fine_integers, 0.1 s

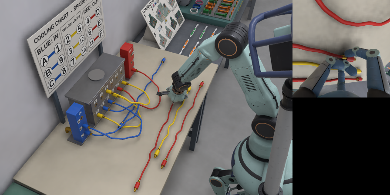R 419 -144 862, 20 -32 -92, 1 -94 33, 26, tips 0 28 101, 15 9 132, -15 9 132. Base. Camera 89 896 2014, 30 -63 -72, -91 -42 -1
41871,-14353,86223,27926,575,2848,2644,0,2794,10074,1542,905,13214,-1537,905,13216,0,0,0

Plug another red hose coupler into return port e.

41882,-14355,86228,27925,581,2849,1196,0,2785,10087,542,305,13114,-537,305,13116,1,5,0
